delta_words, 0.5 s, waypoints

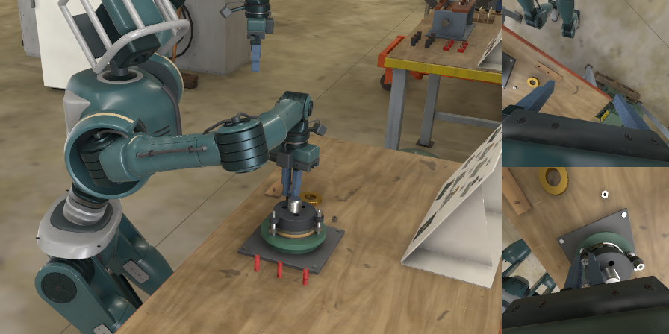R 106 718 1349, 0 100 0, 83 0 -56, 12. L 24 528 1747, 0 100 0, 4 0 100, 110. Base. Camera 822, 1 44 90, 100 -2 0

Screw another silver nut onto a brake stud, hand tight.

R right 1 away 1 cw 68 close 12 L right 0 B500500500
